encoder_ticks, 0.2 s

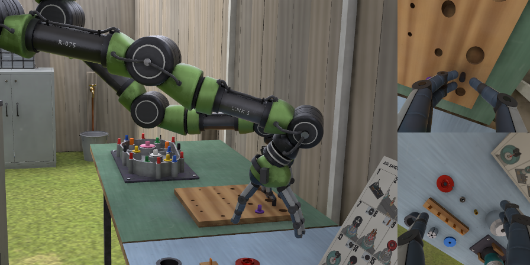R joints 3 73 3 11 -114 18, 708 -237 133, 0 -1 -100, 94 -34 0, 126, tips 0 -75 146, 12 74 147, -12 74 147. L joints -2 41 53 -23 -67 -138, 745 226 55, -7 -4 -100, 81 58 -8, 20, tips 0 19 145, 12 -18 147, -12 -18 147. Torso joints 655. Base. Camera 668 -1392 567, -10 97 -20, 99 11 3
2085,2875,2079,2176,754,2249,126,0,-75,146,12,74,147,-12,74,147,2020,2519,2646,1784,1289,476,20,0,19,145,12,-18,147,-12,-18,147,655,0,0,2048

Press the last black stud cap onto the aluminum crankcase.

2085,2876,2079,2176,754,2249,126,0,-75,146,12,74,147,-12,74,147,2020,2517,2632,1782,1304,483,20,0,19,145,12,-18,147,-12,-18,147,655,0,0,2048
